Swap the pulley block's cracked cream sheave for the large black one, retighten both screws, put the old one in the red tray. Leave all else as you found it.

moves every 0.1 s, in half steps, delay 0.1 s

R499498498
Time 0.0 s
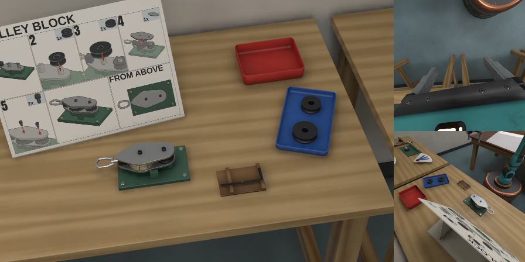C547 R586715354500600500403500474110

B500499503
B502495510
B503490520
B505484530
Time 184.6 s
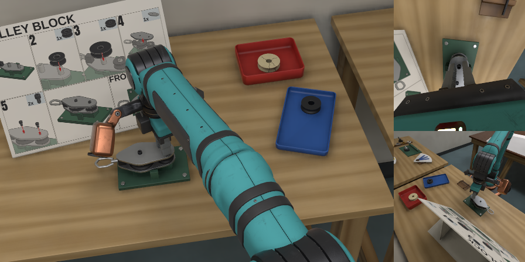C547 R464741457500600501560501420016

R500496497499348498500
R502496499500348500500
R502498499500370500500
R502498499500412500500
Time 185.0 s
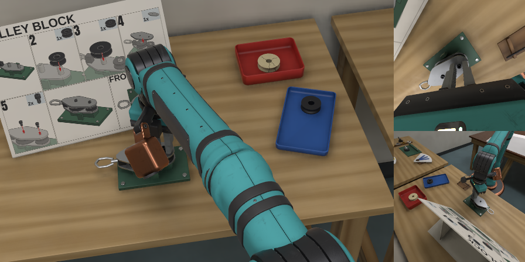C547 R464741457500600500599500490016

R500498497499476498484
R500496497499546498500
R500496497500602500500
R500496497500634500500
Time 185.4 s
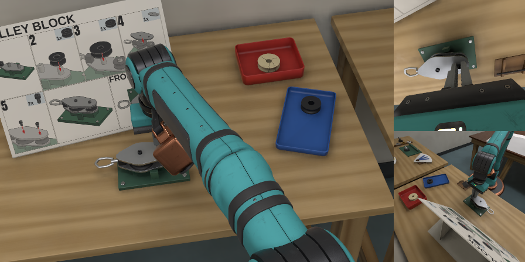C547 R464741457500600500600500502009

R500496497500646500500
R502496496500650500500
R502496496501652502500
R502496496501652502500
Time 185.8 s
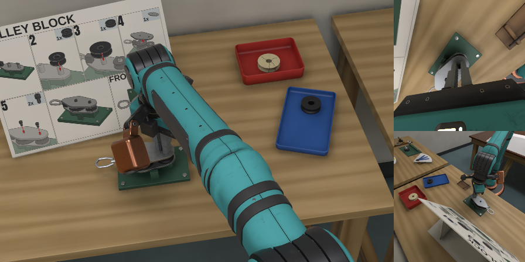C547 R464741457500600500573500431008

R502496496501652502500
R502496496501650502500
R502496496500650500500
R502496496500650500500
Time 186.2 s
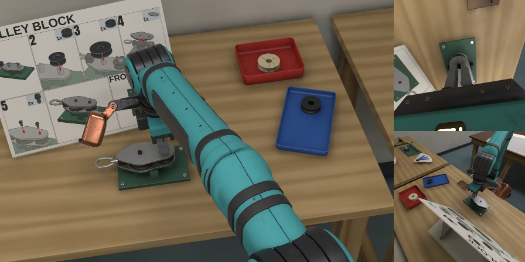C547 R464741457500600500500500400008

R502498496500652500500
R502498496500652500500
R502498496500652500500
R502498496500650500500
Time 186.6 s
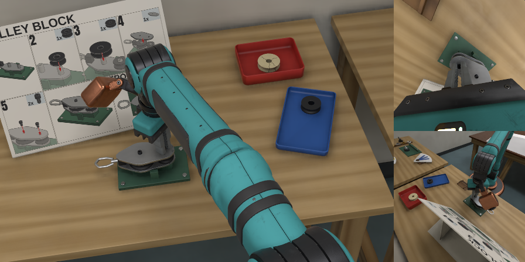C547 R464741457500600500427500432008

R502498496502650499500
R502498496502650499500
R502498496500652500500
R502498496500652500500
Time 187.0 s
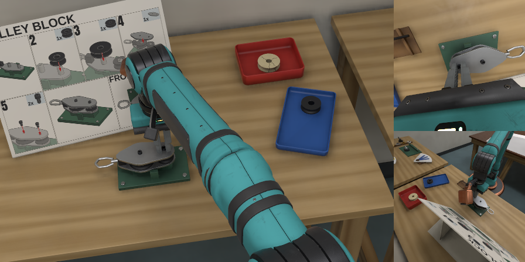C547 R464741457500600500400500506008

R502498496500652500500
R502498496500652500500
R502498496500650500500
R502498496500650500500
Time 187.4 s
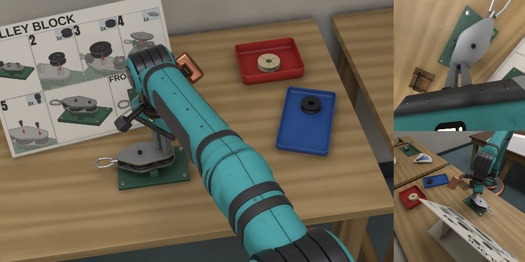C547 R464741457500600501436499577008

R502498496497650500500
R502498496498652501500
R500498497498652501500
R500498497498652501500
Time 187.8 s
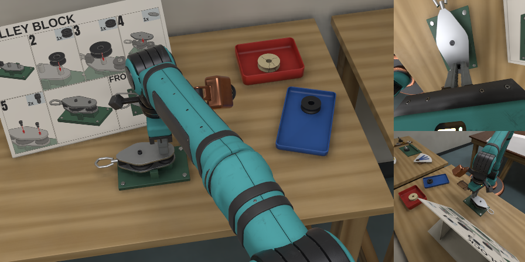C547 R464741457500600501512499599008

R500498497498648501500
R500498497498614501500
R500498497498566501514
R500498497498494501507
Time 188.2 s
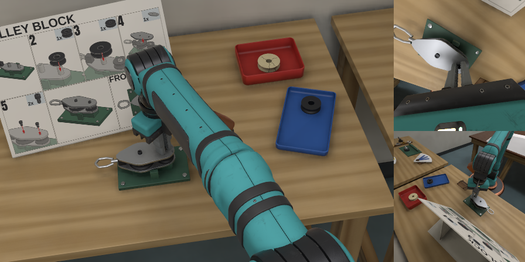C547 R464741457500600501576499565008

R500496497498430501500
R502496496500382500500
R502496496500360500500
R500496497500352500500
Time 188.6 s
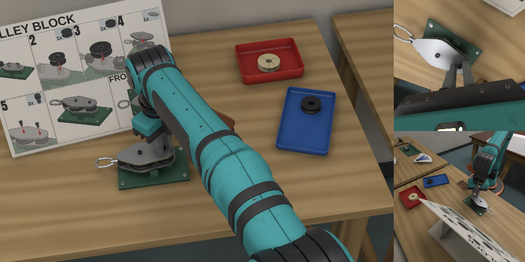C547 R464741457500600500550500587015

R502496499500350500500
R502496499500348500500
R502496499502348499500
R500496497503348500500
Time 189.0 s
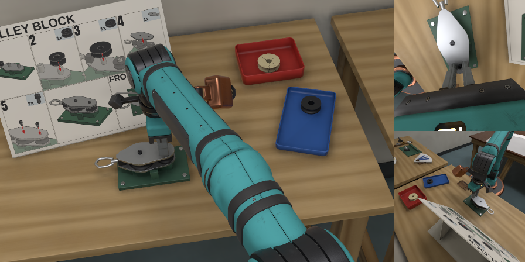C547 R464741457500600499472501596015

R500498497503348500500
R500498497501350502500
R503496498500350500500
R502496499500350500500
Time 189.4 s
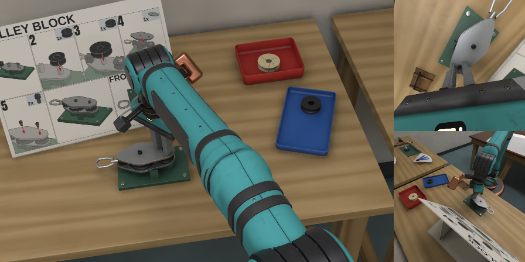C547 R464741457500600500411500545015

R503496498500348500500
R500496497501348502500
R500496497501348502500
R500496497498350501500
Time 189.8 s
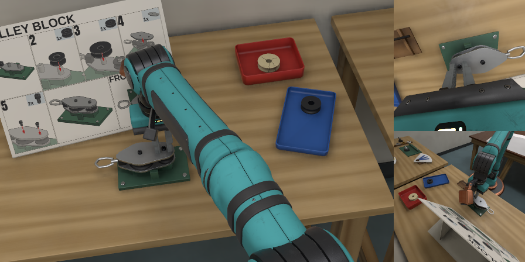C547 R464741457501600500406501466015

R502496499498350501500
R502498499498350501500
R502498499500348500500
R503496498500348500500
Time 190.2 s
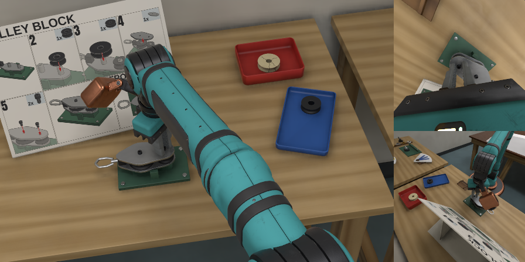C547 R464741457500600500460500408015

R502496496500348500500
R502496496500350500500
R500496497500350500500
R502496499499350498500
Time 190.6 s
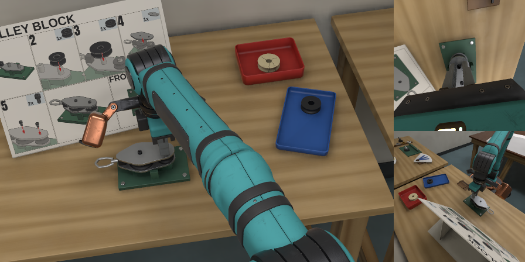C547 R464741457500600501539501408015

R502496499499348498500
R502498499499368498500
R500498497499412498500
hold
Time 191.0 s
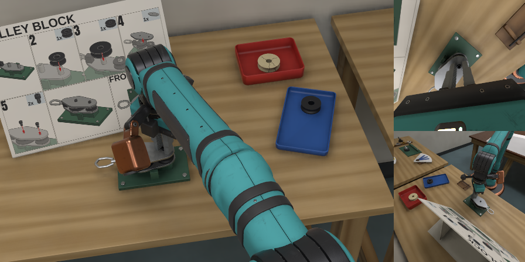C547 R464741457500600500592500462015

R500496497500484500500
hold
hold
hold
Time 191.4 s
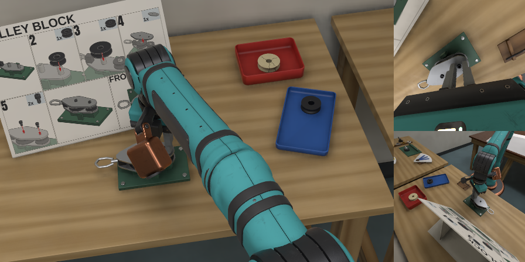C547 R464741457500600500596500474015

R502498499
R502498499500520500484
R502498499500564500500
R500498497500606500500
R500498497500634500500
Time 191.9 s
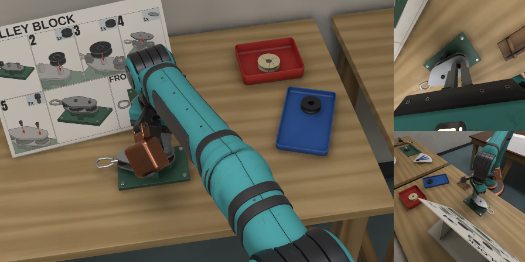C547 R464741457500600500591500458008

R502498496500646500500
R502498496500650500500
R503498498501652502500
R503498498501652502500
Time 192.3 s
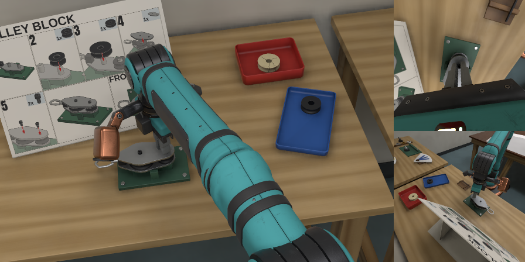C547 R464741457500600500536500407008

R502498496501650502500
R502498496500650500500
R502498496500650500500
R502498496500652500500
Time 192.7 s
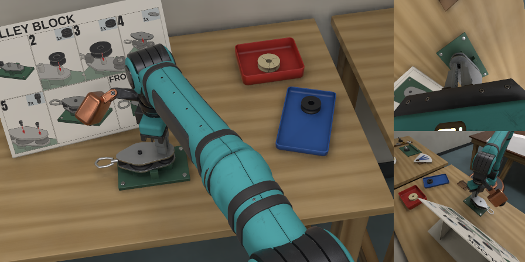C547 R464741457500600500457500410008

R502498496500652500500
R502498496500652500500
R502498496500650500500
R502498496500650500500
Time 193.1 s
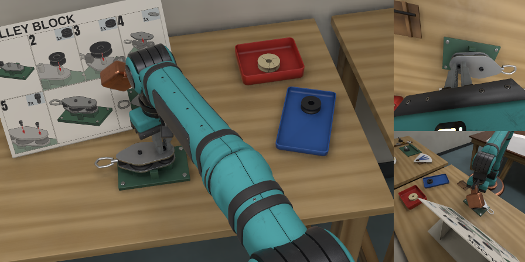C547 R464741457499600500405499470008

R502498496500650500500
R502498496499652498500
R502498496499652498500
R502498496499652498500
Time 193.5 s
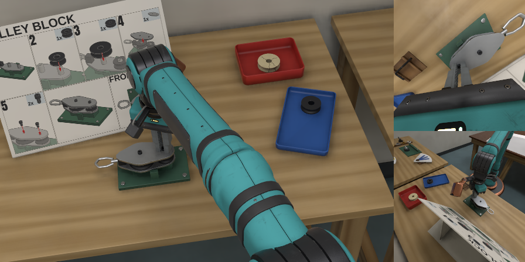C547 R464741457499600501413499549008

R502498496499650498500
R502498496499650498500
R501498494498650501500
R500498497498652501500
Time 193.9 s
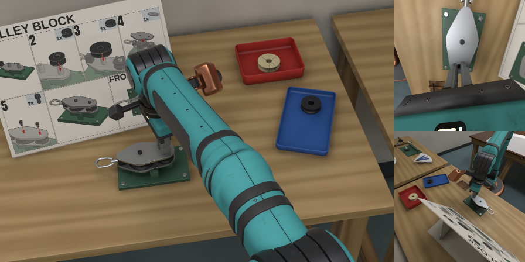C547 R464741457500600501476499597008

R500498497498652501500
R500498497498652501500
R500498497498644501500
R500498497498606501500
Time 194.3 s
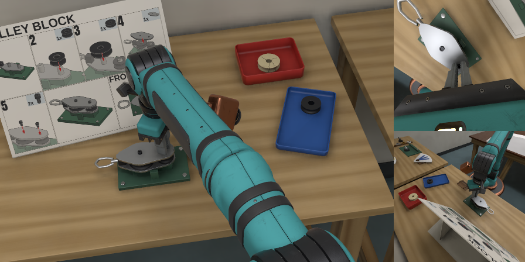C547 R464741457500600501554499584008

R500498497498554501514
R500498497498480501508
R500498497500418500500
R500496497500376500500
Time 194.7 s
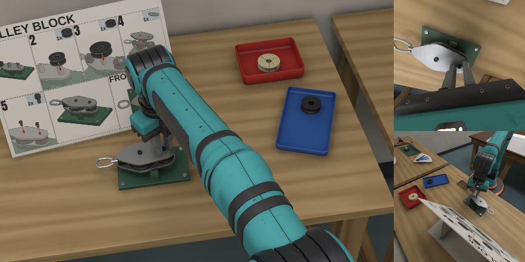C547 R464742457500600500574500567016

R502496496500356500500
R500496497500350500500
R502496499500350500500
R502496499502350499500
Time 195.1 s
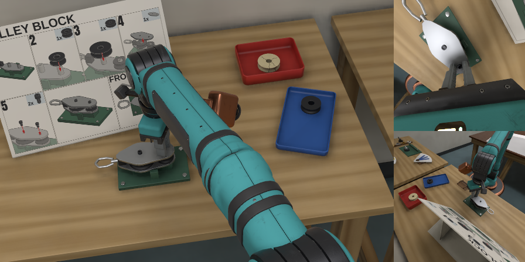C547 R464741457500600500508500600016

R502496499502350499500
R502496496503348500500
R502496496501348502500
R502496496501348502500
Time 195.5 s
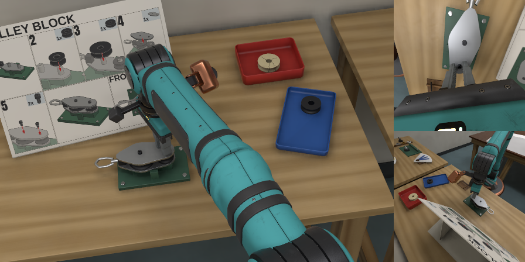C547 R464741457500600500433500574016

R502496499500348500500
R502498499500350500500
R502498499500350500500
R502498499501350502500
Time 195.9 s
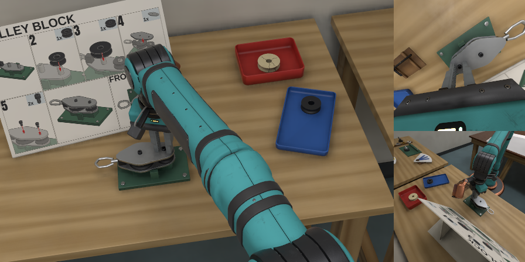C547 R464741457501600500400501502016

R500496497501348502500
R500496497500348500500
R500496497500348500500
R502496499498350501500
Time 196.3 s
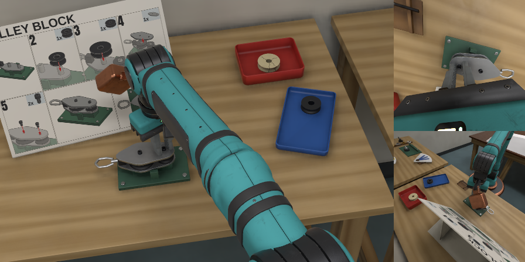C547 R464741457500600501430501429016

R502496499498350501500
R503496498498350501500
R500496497500348500500
R500496497500348500500
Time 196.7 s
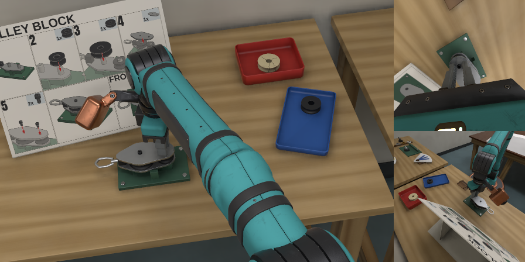C547 R464741457500600500504500400016

R500496497499348498500
R502498499499350498500
R502498499499350498500
R502498499500350500500
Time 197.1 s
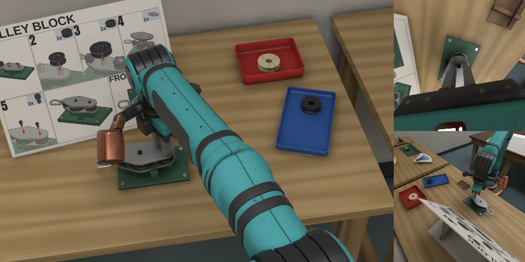C547 R464741457500600500575500434016

R500496497500348500500
R502496496500370500500
R502496496502412499500
R502496499500476497484
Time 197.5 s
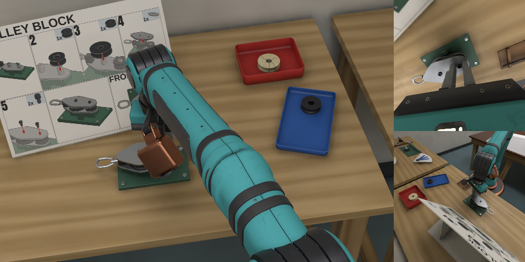C547 R464741457499600500600501505016

R502496499499546498500
R502498499500600500500
R502498499500634500500
R502498499501648502500
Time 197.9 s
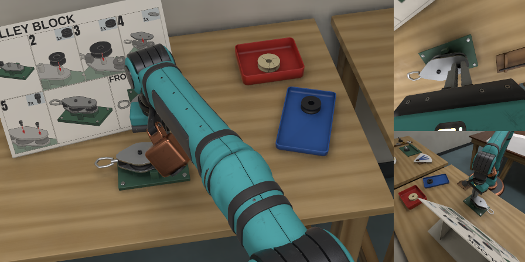C547 R464741457500600500599500485008

R502498499500652500500
R502498499501652502500
R503498498501652502500
R503498498501652502500
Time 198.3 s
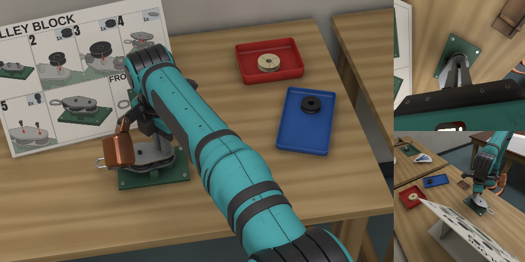C547 R464741457500600500558500418008

R503498498501654502500
R503498498500654500500
R503498498500654500500
R502498496500652500500
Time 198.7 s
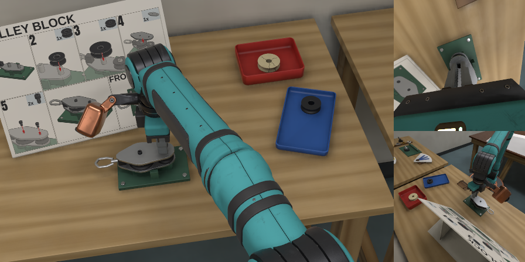C547 R464741457500600500480500402008

R502498496502652499500
R504498495502652499500
R504498495502652499500
R504498495500652500500
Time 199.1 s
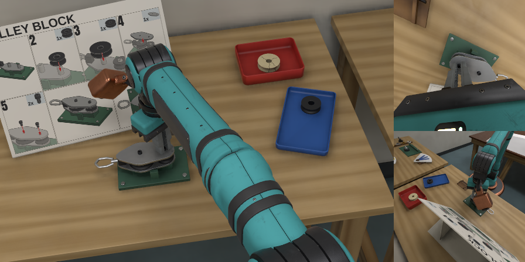C547 R464741458499600500415500447008

R502498496499652498500
R502498496499654498500
R502498496499654498500
R502498496500654500500
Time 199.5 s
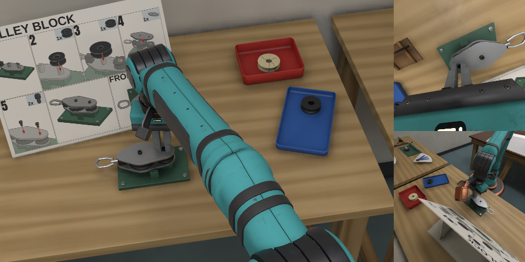C547 R464741458500600500403500526008

R501498494500652500500
R501498494500652500500
R501498494498652501500
R501498494498652501500
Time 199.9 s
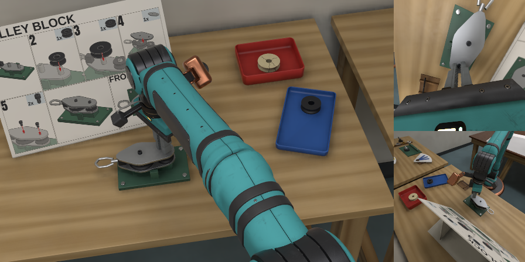C547 R464741457500600501453499588008

R499498496498652501500
R500498497498652501500
R500498497498652501500
R500498497498650501500
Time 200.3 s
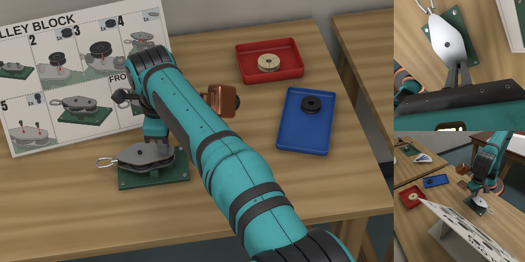C547 R464741457500600501531499595008

R500498497498616501500
R500498497498572501500
hold
hold
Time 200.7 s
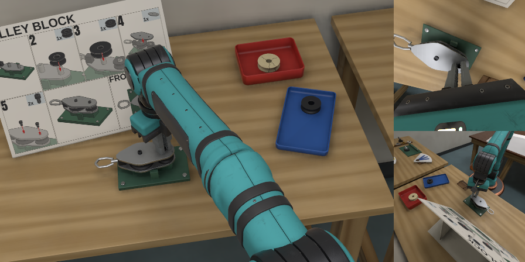C547 R464741457501600501579499561008

hold
hold
R500498497500454500515
R500498497500408500507
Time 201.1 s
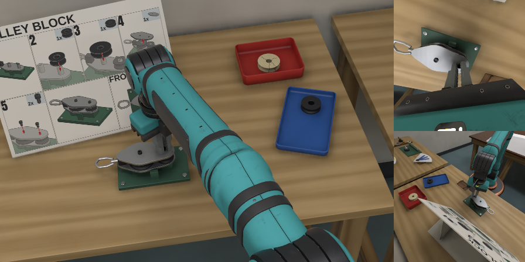C547 R464741457500600500581500559009

R500498497500370500500
R502496499500356500500
R502496499500350500500
R502496499500350500500
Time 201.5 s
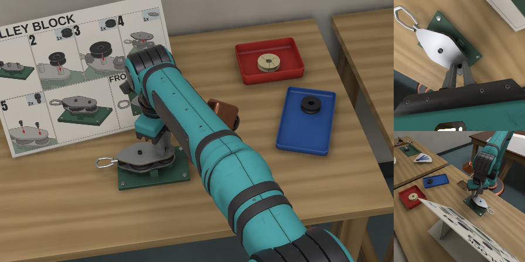C547 R464741457500600500528500596015

R500496497500348500500
R500496497501350502500
R500496497501348502500
R502496496501348502500
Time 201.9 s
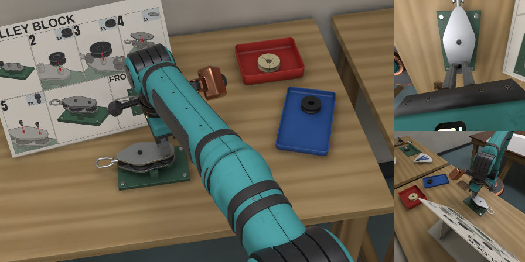C547 R464741457500600499450501586015

R503496498503348500500
R503498498503350500500
R502498499501350502500
R500498497500350500500
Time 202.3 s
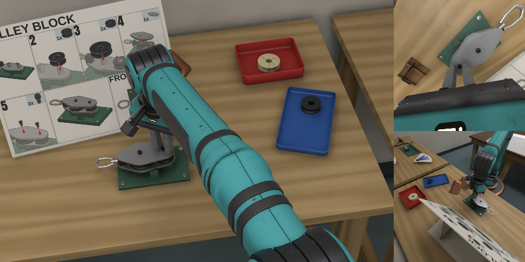C547 R464741457500600500403500522015

R500496497500348500500
R500496497500348500500
R502496499500348500500
R502496499500350500500
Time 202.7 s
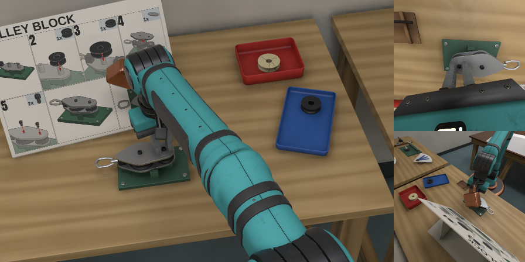C547 R464741457501600500417501444015

R502496499498350501500
R503496498498350501500
R503496498498348501500
R500496497500348500500
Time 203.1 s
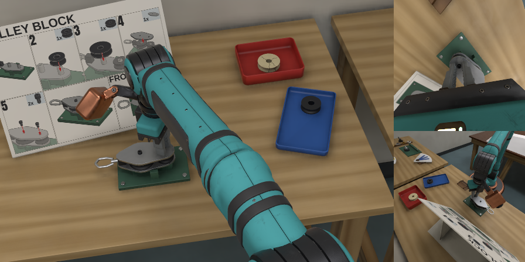C547 R464741457500600500483500401015

R500496497500348500500
R500496497500350500500
R502498499499350498500
R502498499499350498500
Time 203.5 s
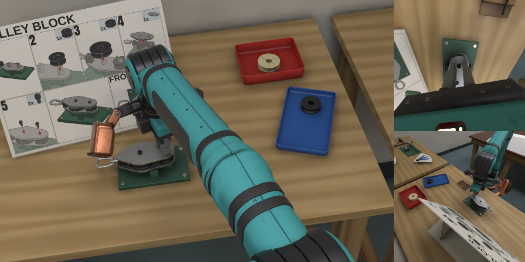C547 R464741457500600501561501420015

R500498497499378498500
R500496497500422500485
R500496497500490500500
R502496499500558500500
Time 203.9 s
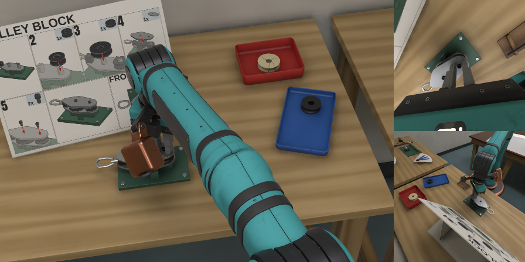C547 R464741457500600500595500470009

R502496499500610500500
R502496499500638500500
R503496498500648500500
R503496498500650500500
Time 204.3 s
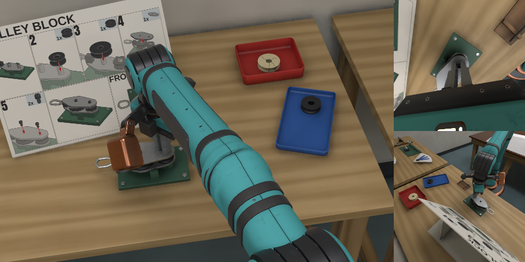C547 R464741457500600500567500425008

R503496498501650502500
R502496496501652502500
R502496496501652502500
R502496496500652500500
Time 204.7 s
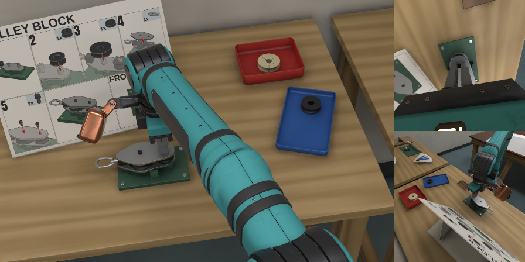C547 R464741457500600500492500400008

R502496496500650500500
R502498496500650500500
R502498496502650499500
R502498496502652499500
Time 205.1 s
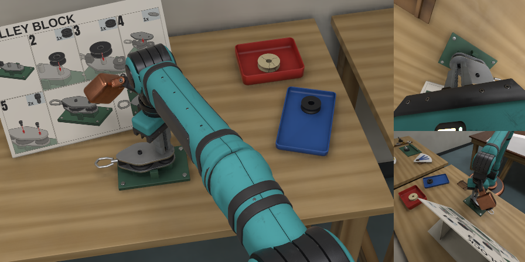C547 R464741457499600500422499438008

R502498496500652500500
R502498496500652500500
R502498496500650500500
R502498496499650498500
